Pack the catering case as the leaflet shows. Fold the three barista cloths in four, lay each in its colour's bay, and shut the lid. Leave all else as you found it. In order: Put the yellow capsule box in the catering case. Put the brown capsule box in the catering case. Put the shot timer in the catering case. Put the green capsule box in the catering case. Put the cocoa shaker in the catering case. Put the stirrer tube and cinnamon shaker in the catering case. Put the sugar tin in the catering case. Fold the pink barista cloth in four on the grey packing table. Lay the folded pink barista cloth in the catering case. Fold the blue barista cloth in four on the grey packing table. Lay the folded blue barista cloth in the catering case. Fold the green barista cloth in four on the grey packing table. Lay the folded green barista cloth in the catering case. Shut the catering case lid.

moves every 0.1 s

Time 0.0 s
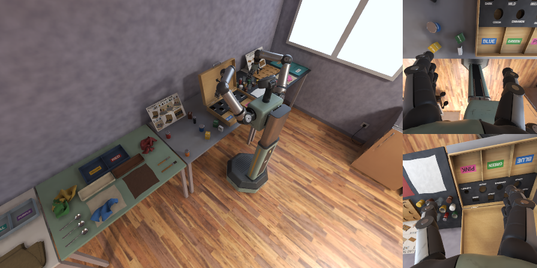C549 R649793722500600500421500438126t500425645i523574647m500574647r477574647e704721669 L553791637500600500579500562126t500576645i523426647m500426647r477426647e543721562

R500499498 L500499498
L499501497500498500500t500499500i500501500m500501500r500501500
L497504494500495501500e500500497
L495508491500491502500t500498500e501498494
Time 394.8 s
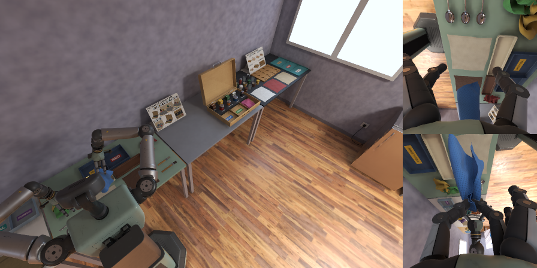C549 R315783421469591472567500425000t500493645i523578645m500506648r477578645e413722447 L264820371511599509435500576090t500555645i523398629m500447647r477397629e251722295

hold
hold
hold
hold
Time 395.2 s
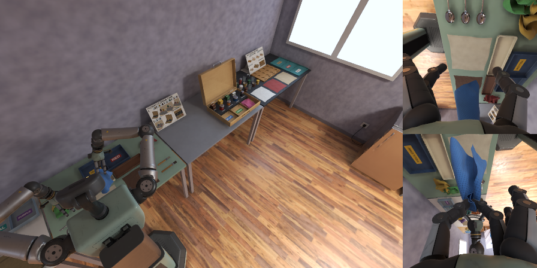C549 R315783421469591472567500425000t500493645i523578645m500506648r477578645e413722447 L264820371511599509435500576090t500555645i523398629m500447647r477397629e251722295

hold
hold
hold
hold
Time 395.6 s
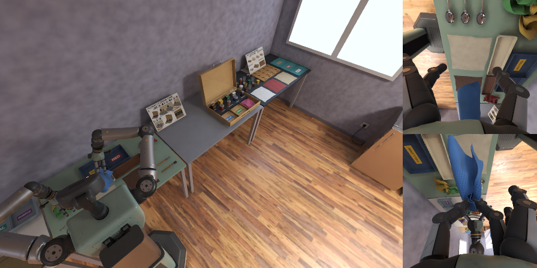C549 R315783421469591472567500425000t500493645i523578645m500506648r477578645e413722447 L264820371511599509435500576090t500555645i523398629m500447647r477397629e251722295

hold
hold
hold
hold
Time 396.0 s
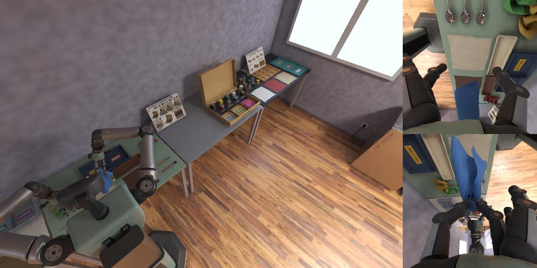C549 R315783421469591472567500425000t500493645i523578645m500506648r477578645e413722447 L264820371511599509435500576090t500555645i523398629m500447647r477397629e251722295

hold
hold
hold
hold
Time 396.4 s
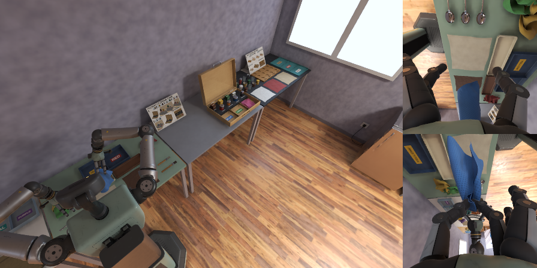C549 R315783421469591472567500425000t500493645i523578645m500506648r477578645e413722447 L264820371511599509435500576090t500555645i523398629m500447647r477397629e251722295

hold
hold
hold
hold
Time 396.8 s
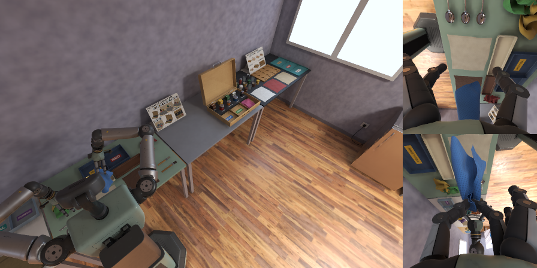C549 R315783421469591472567500425000t500493645i523578645m500506648r477578645e413722447 L264820371511599509435500576090t500555645i523398629m500447647r477397629e251722295

hold
hold
hold
hold
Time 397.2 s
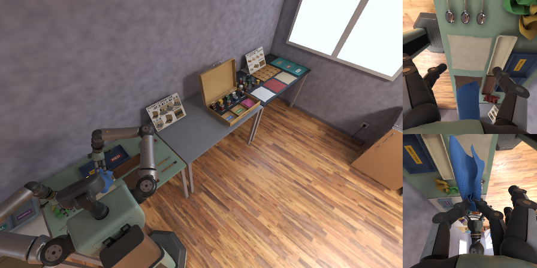C549 R315783421469591472567500425000t500493645i523578645m500506648r477578645e413722447 L264820371511599509435500576090t500555645i523398629m500447647r477397629e251722295

hold
hold
hold
hold
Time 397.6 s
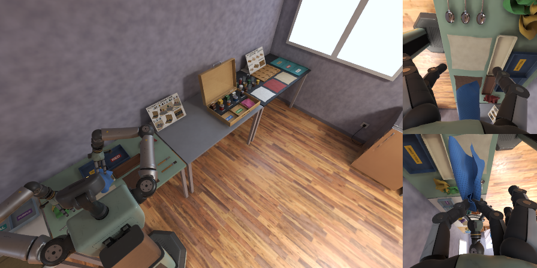C549 R315783421469591472567500425000t500493645i523578645m500506648r477578645e413722447 L264820371511599509435500576090t500555645i523398629m500447647r477397629e251722295

hold
hold
hold
hold
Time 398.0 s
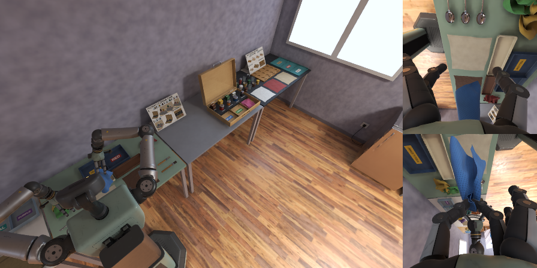C549 R315783421469591472567500425000t500493645i523578645m500506648r477578645e413722447 L264820371511599509435500576090t500555645i523398629m500447647r477397629e251722295

hold
hold
hold
hold
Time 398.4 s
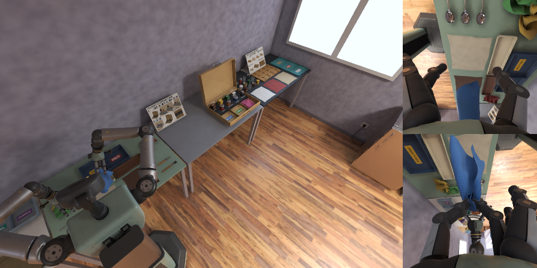C549 R315783421469591472567500425000t500493645i523578645m500506648r477578645e413722447 L264820371511599509435500576090t500555645i523398629m500447647r477397629e251722295

hold
hold
hold
B500498500
B500494500
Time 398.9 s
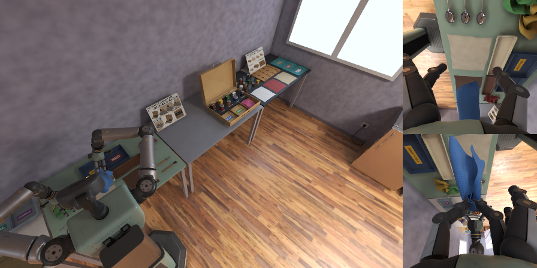C549 R315783421469591472567500425000t500493645i523578645m500506648r477578645e413722447 L264820371511599509435500576090t500555645i523398629m500447647r477397629e251722295

B500489500
B500485500
B500481500
B500477500
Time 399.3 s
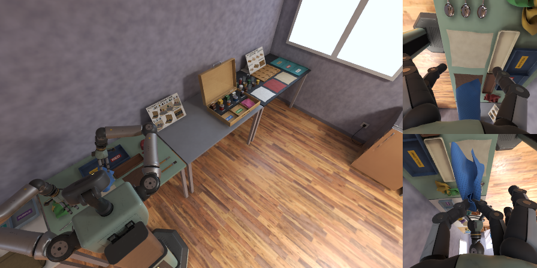C549 R321783426469591472567500425000t500493645i523578645m500506648r477578645e418722451 L270820376511599509435500576090t500555645i523398629m500447647r477397629e256722300

B499473500
B499470500
B500466500
B500463500
